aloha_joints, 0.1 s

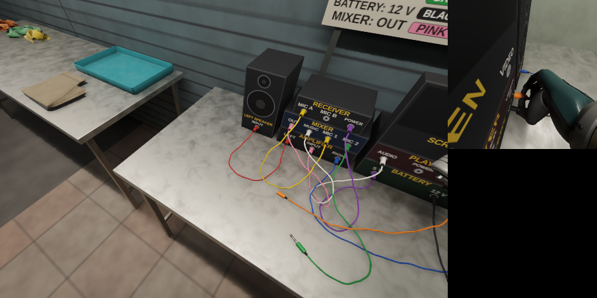R joints 75 84 -102 76 -134 70 -27, 403 -725 104, 38 -33 -87, -67 -74 -1, 2, tips 16 33 107, 18 56 109, 7 45 62, -10 43 56, -22 42 51. Torso joints 711. Base. Camera 131 -10 651, 67 -3 -74, -5 -100 0
[1.307, 1.473, -1.788, 1.319, -2.336, 1.227, -0.471, 0.02, 0.016, 0.033, 0.107, 0.018, 0.056, 0.109, 0.007, 0.045, 0.062, -0.010, 0.043, 0.056, -0.022, 0.042, 0.051, 0.711, 0.000, 0.000, 0.000]

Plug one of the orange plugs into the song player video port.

[1.305, 1.471, -1.787, 1.319, -2.350, 1.223, -0.455, 0.00, 0.019, 0.047, 0.100, 0.021, 0.042, 0.100, 0.007, 0.044, 0.063, -0.010, 0.042, 0.056, -0.021, 0.041, 0.052, 0.711, 0.000, 0.000, 0.000]
